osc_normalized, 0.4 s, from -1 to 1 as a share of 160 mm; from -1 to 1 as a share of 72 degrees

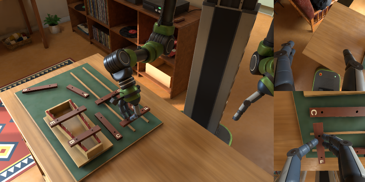R 533 -180 73, 5 1 -100, -28 -96 -2, 9, tips 0 -12 144, 12 14 146, -12 14 146. L 491 261 236, 59 6 -81, 10 -100 0, 126, tips 0 75 145, 12 -74 147, -12 -74 147. Base. Camera 1075 168 752, -66 -38 -65, -50 86 0

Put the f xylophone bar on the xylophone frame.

[0.135, -0.177, 0.221, -0.140, -0.259, 0.348, 1.00, 0.000, 0.013, -0.012, 0.000, -0.012, -0.006, 0.000, -0.013, -0.006, 0.000, 0.000, 0.000, 0.000, 0.000, 0.000, -1.00, 0.000, 0.000, 0.000, 0.000, 0.000, 0.000, 0.000, 0.000, 0.000, 0.000, 0.000, 0.000]
